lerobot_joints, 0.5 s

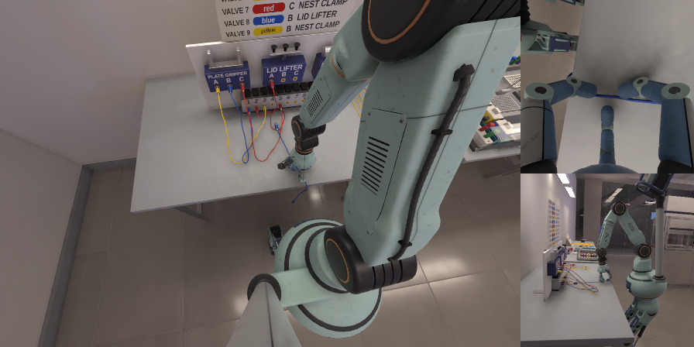R joints -3 24 137 -10 24 22, 266 -1 8, -19 -7 -98, 97 -17 -17, 30, tips 0 -23 133, 20 12 133, -20 12 132. Torso joints 285. Base. Head -9 68. Camera 28 201 661, 37 -6 -93, -16 -99 0
{"j1.pos": -2.9, "j2.pos": 23.7, "j3.pos": 136.7, "j4.pos": -9.8, "j5.pos": 23.8, "j6.pos": 22.0, "grip.pos": 21, "thumb_x.pos": 0.0, "thumb_y.pos": -23.1, "thumb_z.pos": 132.8, "index_x.pos": 19.7, "index_y.pos": 11.6, "index_z.pos": 132.5, "middle_x.pos": -19.8, "middle_y.pos": 11.7, "middle_z.pos": 132.5, "t1.pos": 285.4, "forward.pos": 0.0, "left.pos": 0.0, "turn_left.pos": 0.0, "pan.pos": -9.2, "tilt.pos": 68.1}

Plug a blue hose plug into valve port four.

{"j1.pos": -2.9, "j2.pos": 24.7, "j3.pos": 136.5, "j4.pos": -10.2, "j5.pos": 23.0, "j6.pos": 22.4, "grip.pos": 14, "thumb_x.pos": 0.0, "thumb_y.pos": -17.1, "thumb_z.pos": 132.8, "index_x.pos": 15.7, "index_y.pos": 8.6, "index_z.pos": 132.5, "middle_x.pos": -15.8, "middle_y.pos": 8.7, "middle_z.pos": 132.5, "t1.pos": 285.3, "forward.pos": 0.1, "left.pos": 0.0, "turn_left.pos": 0.0, "pan.pos": -9.1, "tilt.pos": 68.1}
